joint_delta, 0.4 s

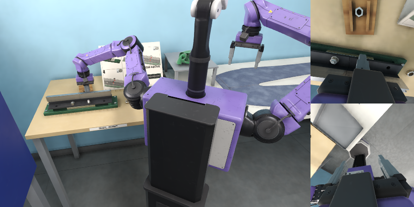R joints 158 38 69 106 101 126 -162, 336 -123 1169, 0 0 -100, 0 -100 0, 94. L joints 118 24 -77 87 84 -80 -44, 254 710 860, 0 1 -100, 58 -82 -1, 0. Torso joints 653. Base. Camera -576 -133 1527, 75 35 -56, 42 -91 -1

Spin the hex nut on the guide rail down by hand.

R501501500501500501500500 L501464506542504505496500 B500500499
